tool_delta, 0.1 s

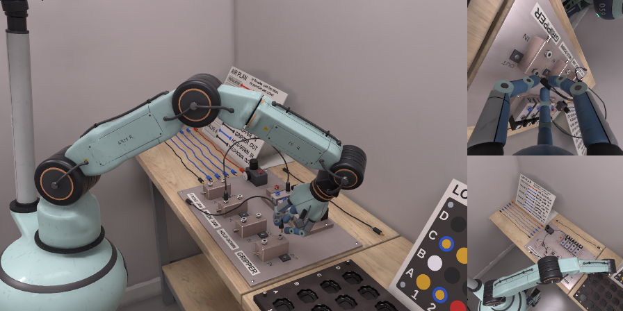R 117 660 964, -48 80 36, -46 -58 68, 16, tips 0 -19 146, 12 7 148, -13 7 148. Camera 755, -1 44 90, 100 2 0

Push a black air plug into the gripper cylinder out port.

R501498501494498501485t500500500i496500499m504500499
